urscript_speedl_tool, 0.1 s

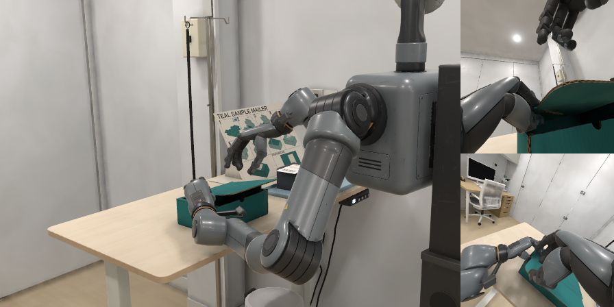R 29 312 1287, -27 96 -9, -85 -20 49, 35, tips 17 29 123, 28 93 125, 6 69 124, -15 76 121. L -79 405 1379, 9 34 94, 43 83 -34, 1, tips 13 -33 123, 24 -47 123, 6 -54 124, -14 -59 121. Base. Camera 1392, -1 21 98, 100 3 0

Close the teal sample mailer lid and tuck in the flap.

speedl(in_tool([-0.019, -0.005, 0.126, 0.00, 0.00, 0.00]), a=5) # right
rq_move(155) # right
set_thumb([0.000, 0.000, 0.000]) # right
set_index([-0.004, -0.029, -0.001]) # right
set_middle([0.000, 0.000, 0.000]) # right
set_ring([0.001, -0.016, 0.000]) # right
speedl(in_tool([0.000, 0.000, 0.000, 0.00, 0.00, 0.00]), a=5) # left
rq_move(253) # left
set_thumb([0.000, 0.000, 0.000]) # left
set_index([0.000, 0.000, 0.000]) # left
set_middle([0.000, 0.000, 0.000]) # left
set_ring([0.000, 0.000, 0.000]) # left
set_base([0.000, 0.000, 0.00])
